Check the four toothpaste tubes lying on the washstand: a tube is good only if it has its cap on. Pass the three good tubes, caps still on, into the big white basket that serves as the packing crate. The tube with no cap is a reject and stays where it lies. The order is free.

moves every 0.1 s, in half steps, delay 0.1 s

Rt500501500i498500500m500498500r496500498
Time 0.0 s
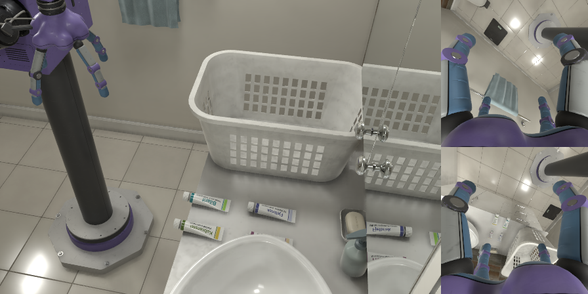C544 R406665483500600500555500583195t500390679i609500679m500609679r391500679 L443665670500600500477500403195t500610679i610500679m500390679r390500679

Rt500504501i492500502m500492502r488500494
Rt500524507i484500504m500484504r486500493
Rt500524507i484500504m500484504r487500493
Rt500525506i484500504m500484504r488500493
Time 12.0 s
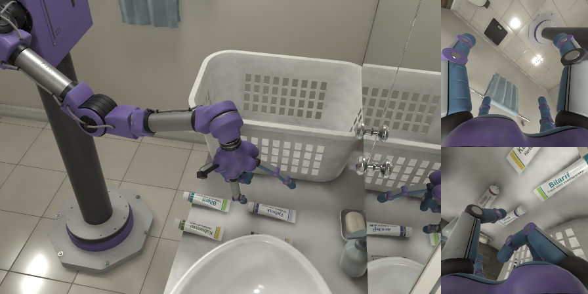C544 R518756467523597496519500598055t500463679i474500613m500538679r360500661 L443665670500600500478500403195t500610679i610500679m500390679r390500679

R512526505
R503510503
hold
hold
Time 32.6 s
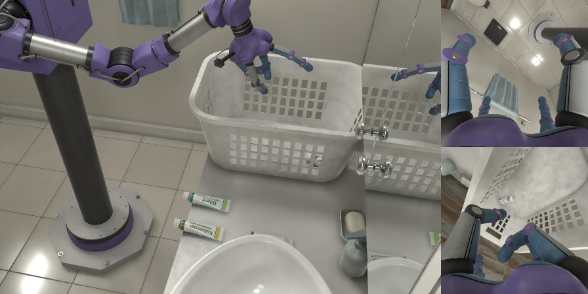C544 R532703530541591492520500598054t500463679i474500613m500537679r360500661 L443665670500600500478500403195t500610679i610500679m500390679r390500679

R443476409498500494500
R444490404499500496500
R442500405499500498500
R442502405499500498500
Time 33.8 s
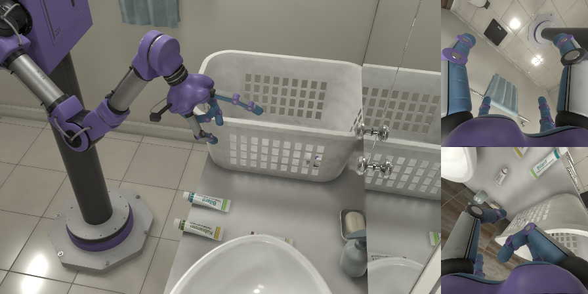C544 R494708478549587491519500598054t500463679i474500613m500537679r360500661 L443665670500600500478500403195t500610679i610500679m500390679r390500679

R453596498503500516500
R457598505503500516500
R459600508503500516500
R459600510503500516500
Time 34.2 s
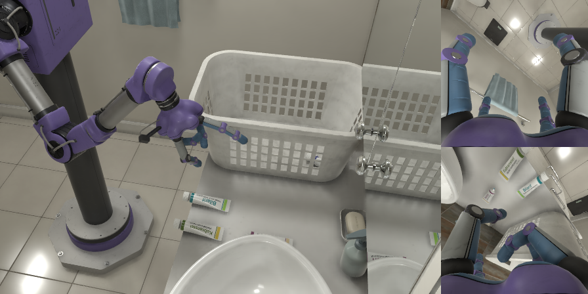C544 R483729477539592492519500598054t500463679i474500613m500537679r360500661 L443665670500600500478500403195t500610679i610500679m500390679r390500679

R459600510504500513500
R459598510504500513500
R463590509502500514500
R471570507501500510500
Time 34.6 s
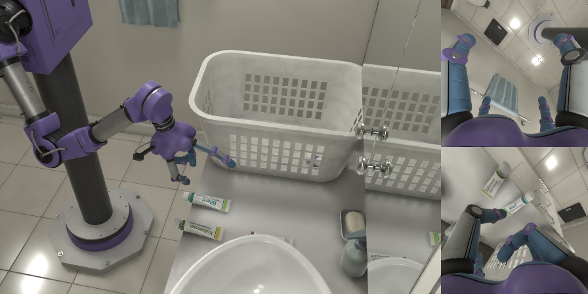C544 R474750479529595495519500598054t500463679i474500613m500537679r360500661 L443665670500600500478500403195t500610679i610500679m500390679r390500679

R480548504502500506500
R490524501501500504500
hold
hold
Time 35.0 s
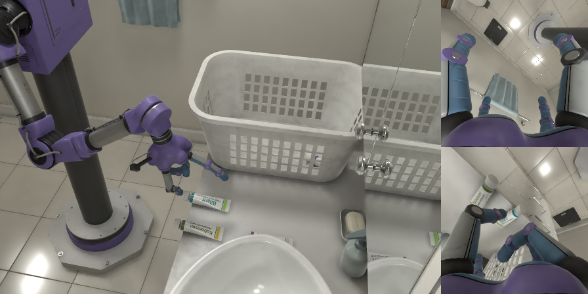C544 R469761480524597496519500598054t500463679i474500613m500537679r360500661 L443665670500600500478500403195t500610679i610500679m500390679r390500679

R500498500
R500500500
R503516503501500502500
R504540507502500506500
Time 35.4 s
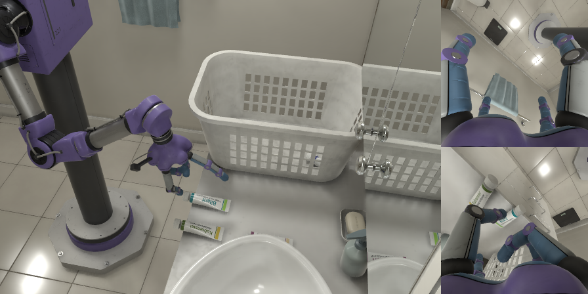C544 R469761480524597496519500598054t500463679i474500613m500537679r360500661 L443665670500600500478500403195t500610679i610500679m500390679r390500679

R507558508501500510500
R507566508501500510500
R506560505
R501552502
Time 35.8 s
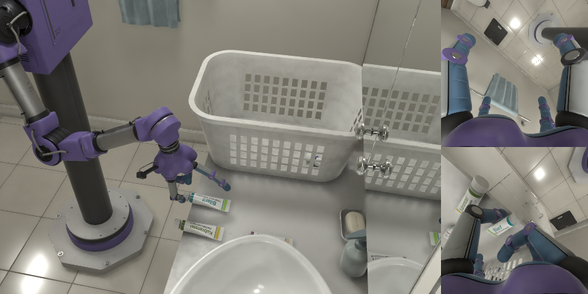C544 R470774482517598497519500598054t500463679i474500613m500537679r360500661 L443665670500600500478500403195t500610679i610500679m500390679r390500679

R500532500
R498514501
R500502500
hold
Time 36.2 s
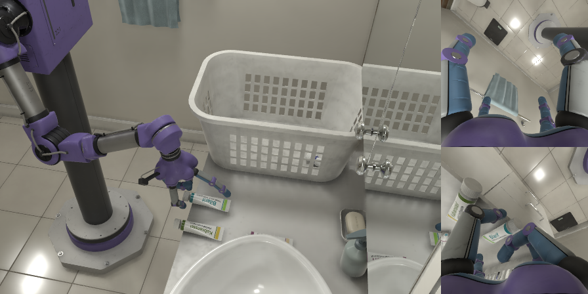C544 R470779482517598497519500598054t500463679i474500613m500537679r360500661 L443665670500600500478500403195t500610679i610500679m500390679r390500679

hold
Rt500509502m500493501
hold
Rt500512500
Rt500508498m500493500
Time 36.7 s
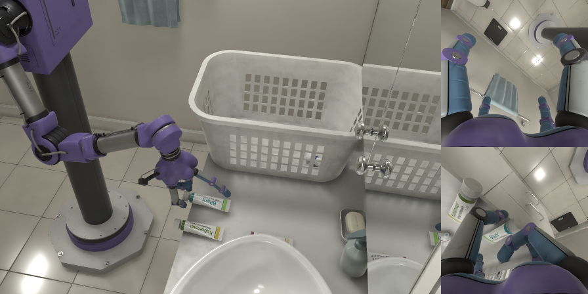C544 R470779482518598497519500598044t500470681i474500613m500533680r360500661 L443665670500600500478500403195t500610679i610500679m500390679r390500679

Rm500493500
Rm500493499
Rm500492499
Rm500494499
